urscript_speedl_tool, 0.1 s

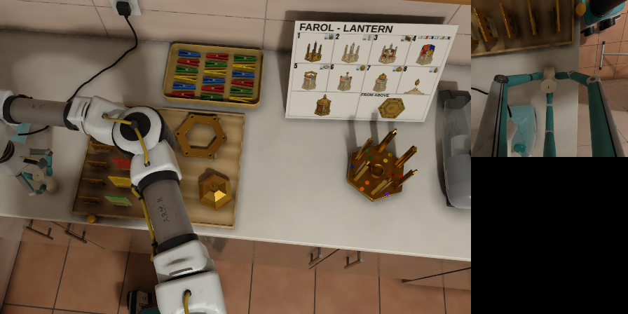R -527 1066 349, 0 100 0, -67 0 -74, 28, tips 0 -22 198, 17 10 198, -17 10 198. Base. Camera 2041, 0 93 36, 100 0 0

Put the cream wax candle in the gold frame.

speedl(in_tool([0.000, 0.000, 0.000, 0.00, 0.00, 0.00]), a=5)
rq_move(218)
set_thumb([0.000, -0.042, 0.011])
set_index([0.051, 0.030, 0.021])
set_middle([-0.051, 0.033, 0.021])
set_base([0.000, 0.000, 0.00])
